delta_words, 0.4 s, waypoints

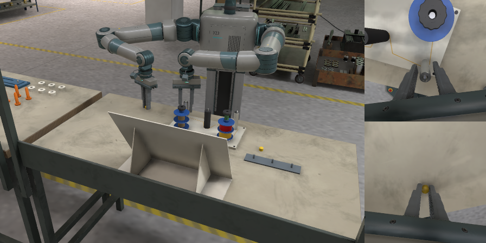R -170 773 1556, 0 100 0, -69 0 72, 17. L 31 726 1435, 0 100 0, -100 0 -4, 38. Base. Camera 787, 1 48 88, 100 -2 0

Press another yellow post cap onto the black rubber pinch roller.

R right 47 up 52 near 27 close 7 L right 11 up 83 near 8 ccw 1 B500500500
